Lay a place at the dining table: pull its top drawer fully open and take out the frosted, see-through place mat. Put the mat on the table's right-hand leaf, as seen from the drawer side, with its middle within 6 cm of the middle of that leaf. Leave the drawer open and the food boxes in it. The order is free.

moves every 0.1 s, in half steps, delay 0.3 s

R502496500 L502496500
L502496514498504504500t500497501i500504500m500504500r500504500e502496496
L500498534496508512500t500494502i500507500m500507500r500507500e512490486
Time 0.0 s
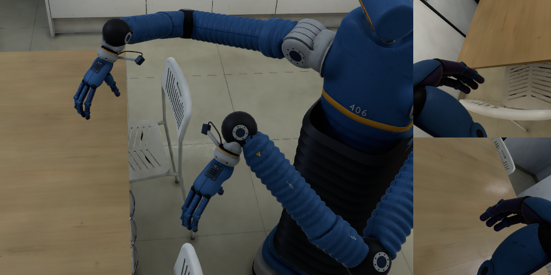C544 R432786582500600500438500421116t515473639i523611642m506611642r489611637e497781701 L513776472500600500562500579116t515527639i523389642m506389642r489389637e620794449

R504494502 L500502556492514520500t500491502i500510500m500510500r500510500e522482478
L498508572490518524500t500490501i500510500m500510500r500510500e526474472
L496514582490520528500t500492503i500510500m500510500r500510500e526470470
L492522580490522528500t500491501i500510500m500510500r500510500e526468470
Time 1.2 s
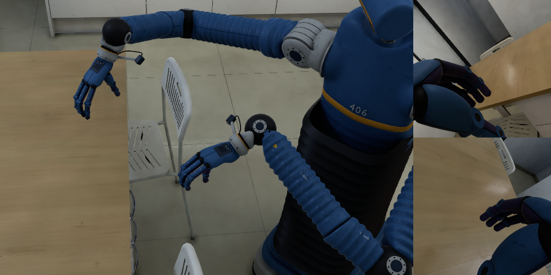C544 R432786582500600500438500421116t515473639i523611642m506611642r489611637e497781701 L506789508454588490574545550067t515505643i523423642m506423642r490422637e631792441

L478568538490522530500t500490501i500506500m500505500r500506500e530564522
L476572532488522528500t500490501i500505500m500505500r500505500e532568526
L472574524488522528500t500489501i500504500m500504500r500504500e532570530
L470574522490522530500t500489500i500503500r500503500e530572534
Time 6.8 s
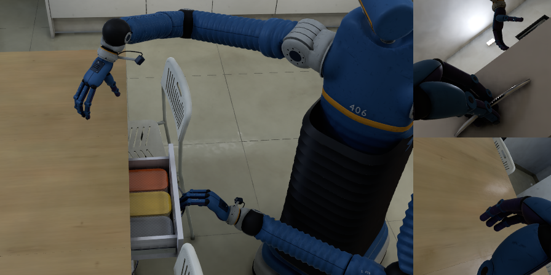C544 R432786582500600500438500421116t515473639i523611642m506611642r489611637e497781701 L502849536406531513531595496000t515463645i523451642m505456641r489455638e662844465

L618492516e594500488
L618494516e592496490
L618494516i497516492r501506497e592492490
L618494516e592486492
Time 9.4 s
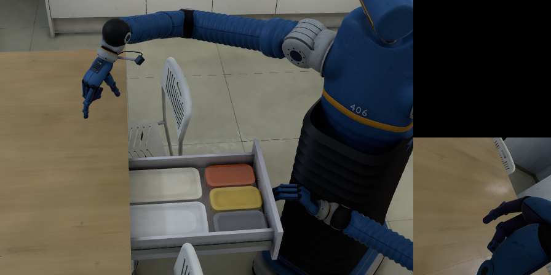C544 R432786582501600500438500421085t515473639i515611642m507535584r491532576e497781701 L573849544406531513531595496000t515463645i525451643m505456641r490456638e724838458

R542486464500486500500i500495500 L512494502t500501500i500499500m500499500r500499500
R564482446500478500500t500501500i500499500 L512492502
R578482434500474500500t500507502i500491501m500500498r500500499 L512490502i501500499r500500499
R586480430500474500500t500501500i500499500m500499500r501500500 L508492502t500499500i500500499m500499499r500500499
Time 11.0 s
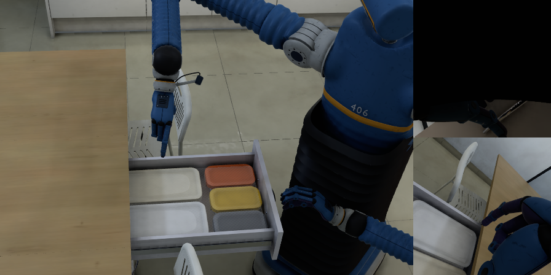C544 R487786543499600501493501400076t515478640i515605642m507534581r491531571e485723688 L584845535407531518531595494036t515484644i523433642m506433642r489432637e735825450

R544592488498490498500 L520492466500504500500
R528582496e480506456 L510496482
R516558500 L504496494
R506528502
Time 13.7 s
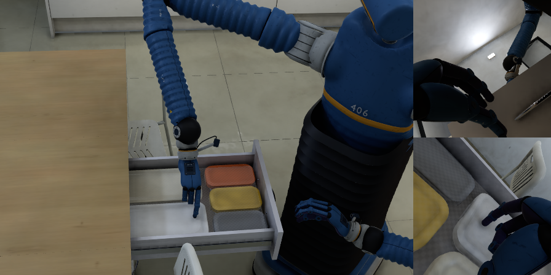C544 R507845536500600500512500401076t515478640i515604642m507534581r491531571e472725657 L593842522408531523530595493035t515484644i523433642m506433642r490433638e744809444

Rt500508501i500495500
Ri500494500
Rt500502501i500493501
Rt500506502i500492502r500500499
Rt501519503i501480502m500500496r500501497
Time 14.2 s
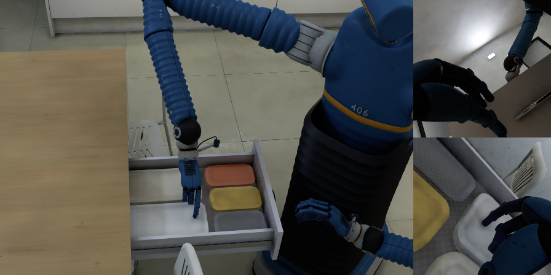C544 R507845536500600499512499401075t515480641i515605641m507534581r491531571e472726658 L593842522408531523530595493035t515484644i523433642m506433642r490433638e744809444

Rt500531503i501469500r500500496
Rt501533502i502466498m500500496r500500496
R500506502t501530500i501472497m500500496r500500496
Rt501531504i501480495m500500496r500501496
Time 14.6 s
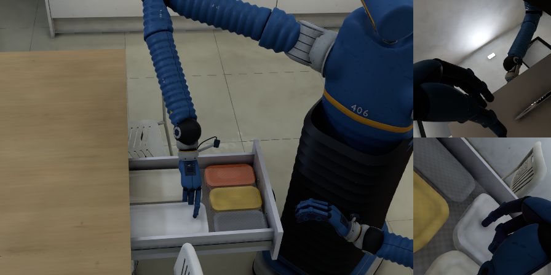C544 R507844536500600500512500401068t515484642i515601642m507534579r491532570e472725657 L593842522408531523530595493035t515484644i523433642m506433642r490433638e744809444

Rt501533504i501485496m500500496r500501496
Rt501532501m500500496r500501497
Rt501533500i500492498m500500496r500501497
Rt501529500i500493498m500501496r500501497
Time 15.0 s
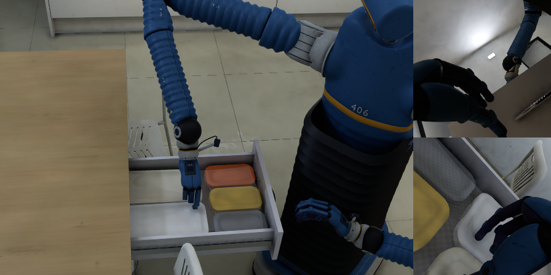C544 R507844536500600501512501401037t515499645i516567640m507534574r491532564e472724656 L593842522408531523530595493035t515484644i523433642m506433642r490433638e744809444

Rt501534499i501487496r500501497
Rt501534499i501486496m500501497r499502498
Rt501533498i501487496
Rt502532497i501488496
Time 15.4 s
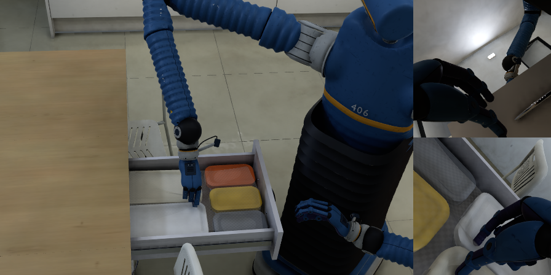C544 R507844536500600502512502401019t515513645i516557637m507536569r491534560e472724656 L593842522408531523530595493035t515484644i523433642m506433642r490433638e744809444

Rt502532497i501489497
Rt501531496i501488496
Rt501531496i501487495
Rt502531495i502486494
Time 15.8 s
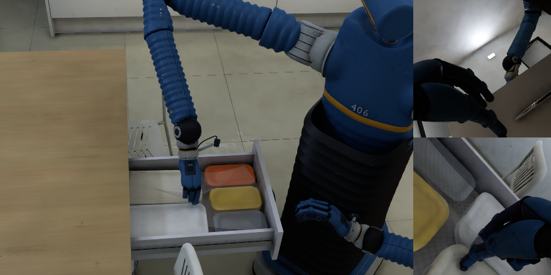C544 R507844536500600501512501401003t515525645i517548636m506538567r490536558e472724656 L593842522408531523530595493035t515484644i523433642m506433642r490433638e744809444

Rt502531496
Rt502532495i502485493
R500500502i502483493
R500476502i502483492e504494510
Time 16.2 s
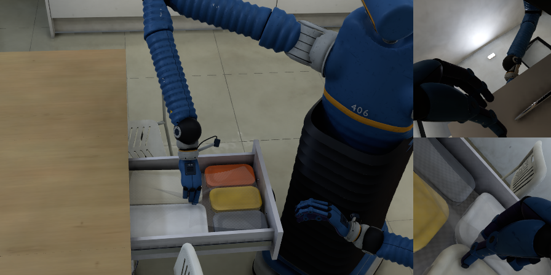C544 R507844536500600501512501401000t515528645i516548637m506539567r490536558e472724657 L593842522408531523530595493035t515484644i523433642m506433642r490433638e744809444

R498448500t502531495i501481491e510480516
R498416500e516458526 Le494494494
R496398502t504531495i503479490e522446528
R492390502e524446534
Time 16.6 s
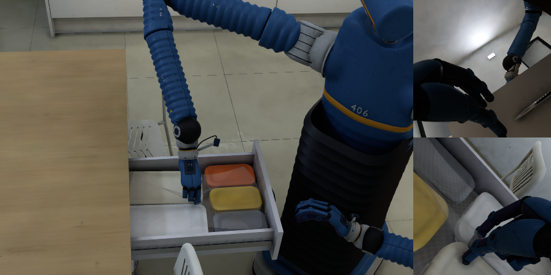C544 R507843536500600500512500401000t516532644i521550639m506538566r490536558e472724658 L593842522408531523530595493035t515484644i523433642m506433642r490433638e744809444

R488396504i503478490e524458536
R484396504e522470540
R478398506e522480538
R470400506e518498540
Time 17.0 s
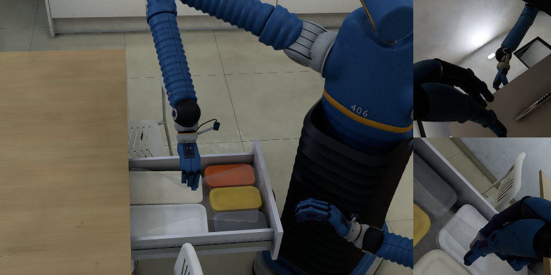C544 R506824536500600499512499401000t514533644i517550639m506538566r490536558e477715666 L593842522408531523530595493035t515484644i523433642m506433642r490433638e744809443

R462404508
R452408510
R454424510
R472456506
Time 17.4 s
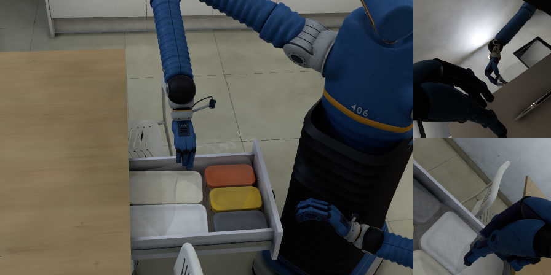C544 R501802537500600500512500401000t513532644i516550639m506538566r490536558e482712676 L593842522408531523530595493035t515484644i523433642m506433642r490433638e744808443

hold
R502496500
hold
hold
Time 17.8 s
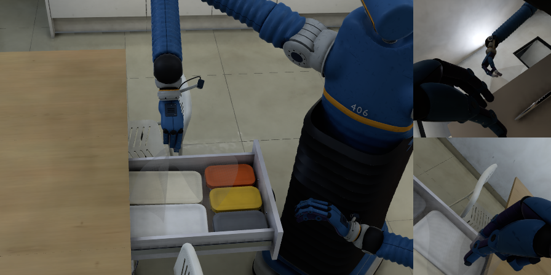C544 R492788539500600500512500401000t513533644i516550639m506538566r490536558e484716683 L593842522408531523530595493035t515484644i523433642m506433642r490433638e744808443

hold
hold
hold
hold
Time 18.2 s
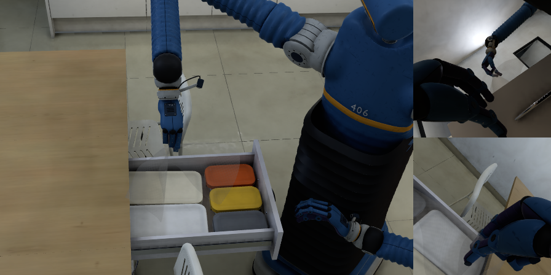C544 R492788539500600500512500401000t513532644i516550639m506538566r490536558e484715683 L593842522408531523530595493035t515484644i523433642m506433642r490433638e744808443

hold
hold
hold
hold
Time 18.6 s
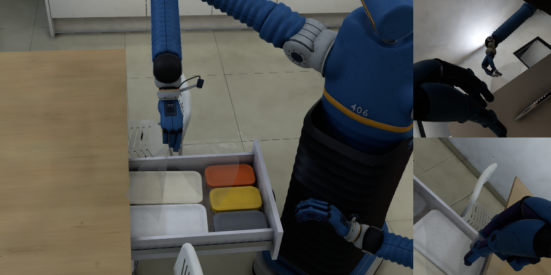C544 R492788539500600500512500401000t513532644i516550639m506538566r490536558e484715683 L593842522408531523530595493035t515484644i523433642m506433642r490433638e744808443

hold
hold
hold
hold
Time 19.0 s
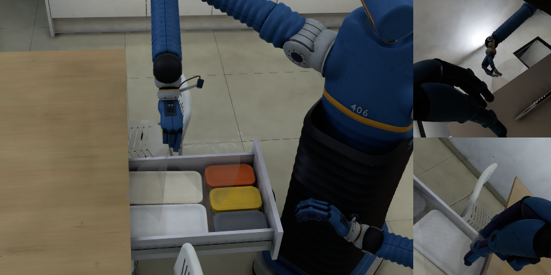C544 R492788539500600500512500401000t513532644i516550639m506538566r490536558e484715683 L593842522408531523530595493035t515484644i523433642m506433642r490433638e744808443

hold
hold
hold
R462484512
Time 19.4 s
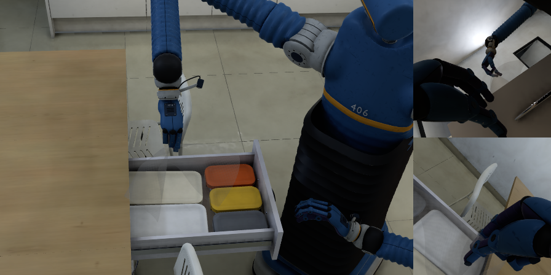C544 R492788539500600500512500401000t513533644i516550639m506538566r490536558e484715683 L593842522408531523530595493035t515484644i523433642m506433642r490433638e744808443

R422474528
R406470542
R408472548
R412474552
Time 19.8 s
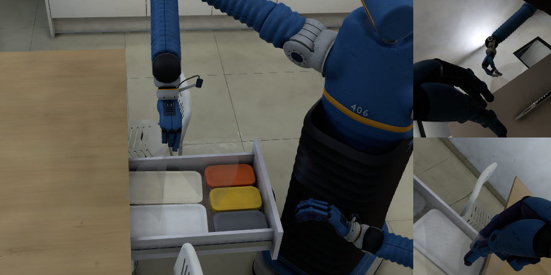C544 R489787540500600500512500401000t513533644i516550639m506538566r490536558e485717684 L593842522408531523530595493035t515484644i523433642m506433642r490433638e744808443

R414476554
R414478558
R416480562
R418482564
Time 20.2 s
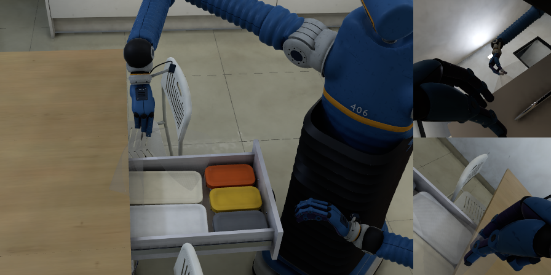C544 R469782550500600499512499401000t513533644i516550639m506538566r490536558e487734693 L593842522408531523530595493035t515484644i523433642m506433642r490433638e744808443

R418482566
R420482566
R420484568e506524506
R420486570
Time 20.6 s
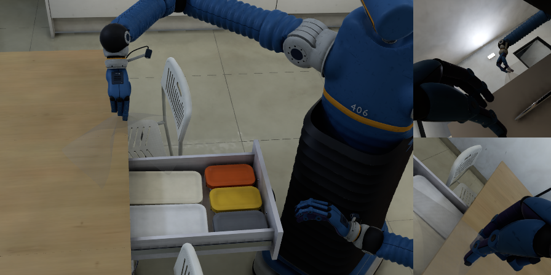C544 R450778563501600499512499401000t513533644i516550639m506538566r490536558e489752696 L593842522408531523530595493035t515484644i523433642m506433642r490433638e744808443

R422488572
R424490572
R424492572
R424494572
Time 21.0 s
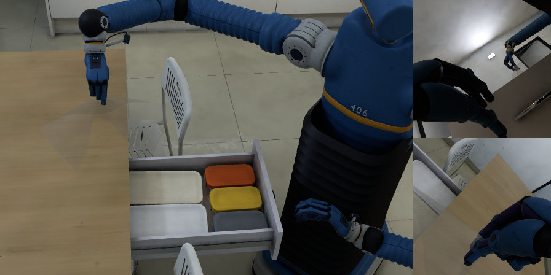C544 R433776578501600499512499401000t513533644i516550639m506538566r490536558e490761698 L593842522408531523530595493035t515484644i523433642m506433642r490433638e744808443

R424494574
R426496574e498476502
R426500574
R428502576
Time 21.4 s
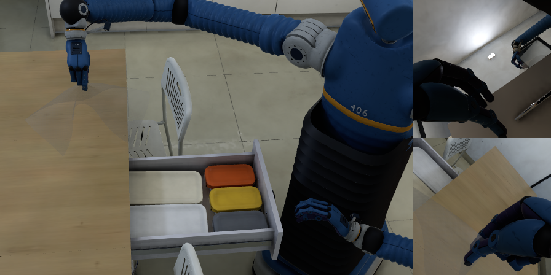C544 R416776593501600499512499401000t513533644i516550639m506538566r490536558e490764697 L593842522408531523530595493035t515484644i523433642m506433642r490433638e744808443

R428506576
R430512576
R430516576
R434522574
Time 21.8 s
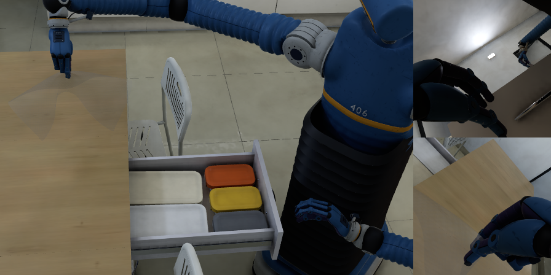C544 R400777610501600499512499401000t513533644i516550639m506538566r490536558e490760697 L593842522408531523530595493035t515484644i523433642m506433642r490433638e744808443

R438528572
R448534560
R458534550
R466536544
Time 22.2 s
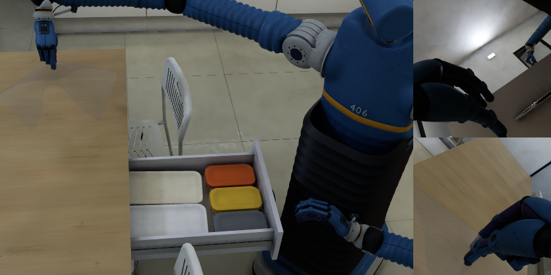C544 R385782626501600499512499401000t513533644i516550639m506538566r490536558e488749696 L593842522408531523530595493035t515484644i523433642m506433642r490433638e744808443

R472546538
R476556532
R480564528
R486574520
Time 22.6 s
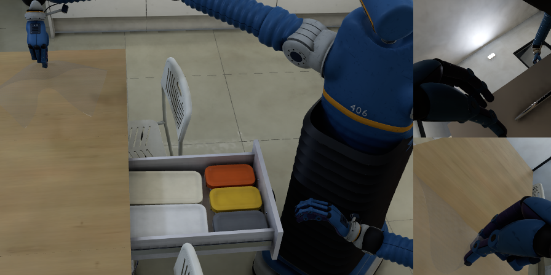C544 R375790638501600499512499401000t513533644i516550639m506538566r490536558e486735691 L593842522408531523530595493035t515484644i523433642m506433642r490433638e744808443

R494584514e478506462
R498574508e482514470
R502552504e490516482
R504528504e494516490
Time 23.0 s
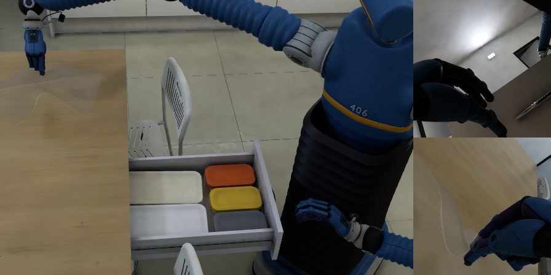C544 R370805643500600500512500401000t513533644i516550639m506538566r490536558e482733684 L593842522408531523530595493035t515484644i523433642m506433642r490433638e744808443

hold
hold
hold
hold
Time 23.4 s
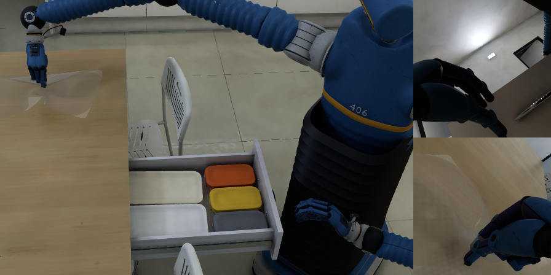C544 R369817645500600500512500401000t513533644i516550640m506538566r490536558e480736681 L593842522408531523530595493035t515484644i523433642m506433642r490433638e744808443

hold
R506494500
R508492500
hold
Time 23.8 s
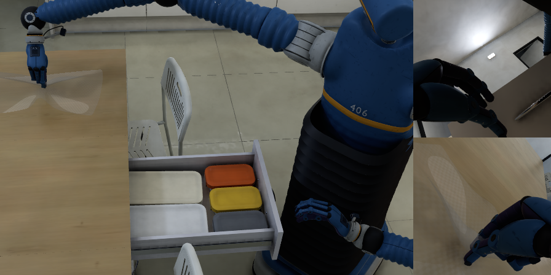C544 R369818645500600500512500401000t513533644i516550640m506538566r490536558e480736681 L593842522408531523530595493035t515484644i523433642m506433642r490433638e744808443

hold
R504494500
hold
Rt503523497i502484493m501499501r500500501
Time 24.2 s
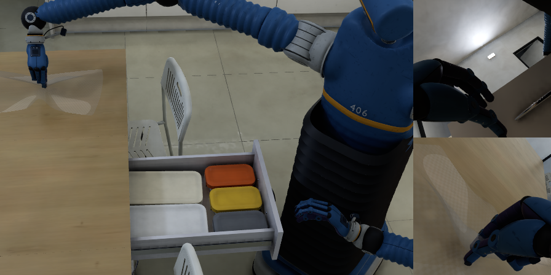C544 R369817645500600500512500401000t513533644i516550640m506538566r490536558e480736682 L593842522408531523530595493035t515484644i523433642m506433642r490433638e744808443

Rt502489503i499513504m501500502r501498505
Rt500456500i499546506m501498507r501496509
Rt498441494i499552503m500497509r500498507
Rt500450490i500549495r500499507
Rt502476493i500521496m500499507r500499505
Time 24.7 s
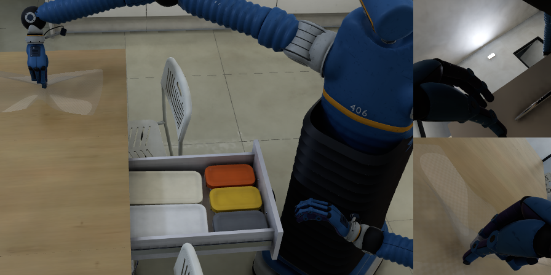C544 R369817645500600500512500401003t516530646i516557643m506537568r491534561e480736682 L593842522408531523530595493035t515484644i523433642m506433642r490433638e744808443

Rt501494498i500507499m500499505
Rt500499500i500498501
hold
Ri500499500
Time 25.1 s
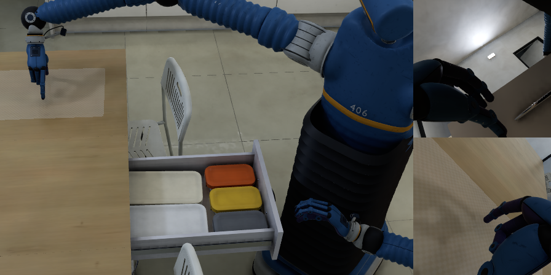C544 R369817645500600500512500401087t515472638i515613642m507535578r491531570e480736682 L593842522408531523530595493035t515484644i523433642m506433642r490433638e744808443

hold
hold
R506472500
R508448500e506508516
R516426502e516518534
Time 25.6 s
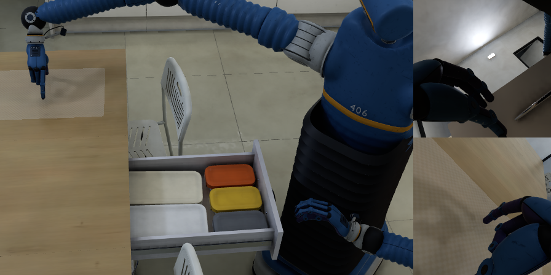C544 R369817645500600500512500401085t515473638i515611642m506534580r491531571e480736682 L593842522408531523530595493035t515484644i523433642m506433642r490433638e744808443

R524416506e522524542
R530410506e522530542
R538412506e522538540
R546418506
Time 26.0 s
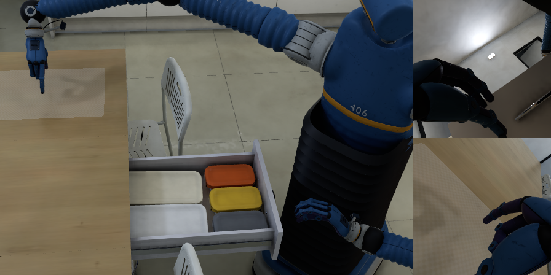C544 R370809645500600500512500401085t515473638i515611642m506534580r491531571e483738687 L593842522408531523530595493035t515484644i523433642m506433642r490433638e744808443

R552424506
R548442506
R536456504
R520476502
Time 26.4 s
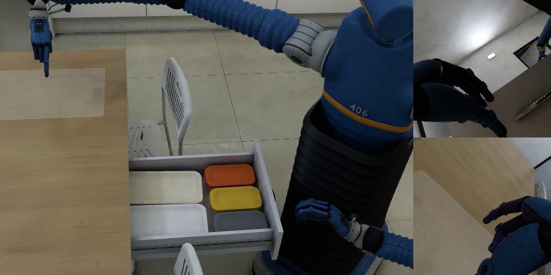C544 R377791646499600500512500401085t515473639i515611642m506534580r491531571e488748697 L593842522408531523530595493035t515484644i523433642m506433642r490433638e744808443

R510490500
hold
hold
hold
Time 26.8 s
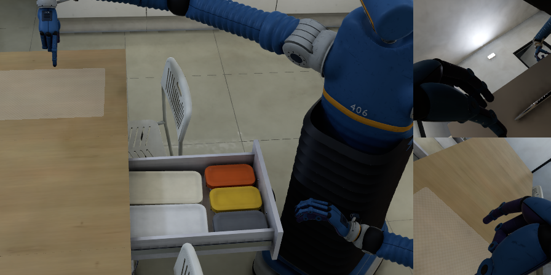C544 R384782646499600500512500401085t515473639i515611642m506534580r491531571e492756700 L593842522408531523530595493035t515484644i523433642m506433642r490433638e744808443

R504494502
hold
hold
hold
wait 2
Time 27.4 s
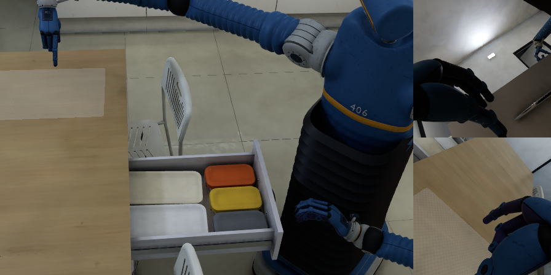C544 R384782647500600500512500401085t515473639i515611642m506534580r491531571e492756700 L593842522408531523530595493035t515484644i523433642m506433642r490433638e744808443

hold
hold
hold
hold
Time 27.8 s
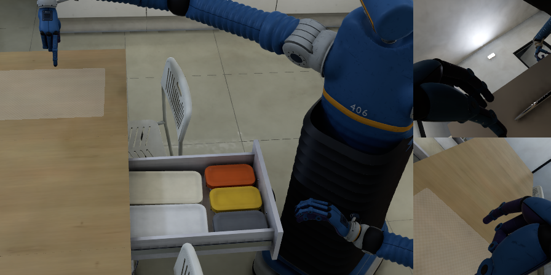C544 R384782647500600500512500401085t515473639i515611642m506534580r491531571e492756700 L593842522408531523530595493035t515484644i523433642m506433642r490433638e744808443

hold
hold
hold
hold
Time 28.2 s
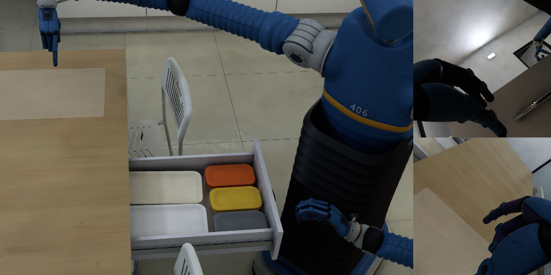C544 R384782647500600500512500401085t515473639i515611642m506534580r491531571e492756700 L593842522408531523530595493035t515484644i523433642m506433642r490433638e744808443

done
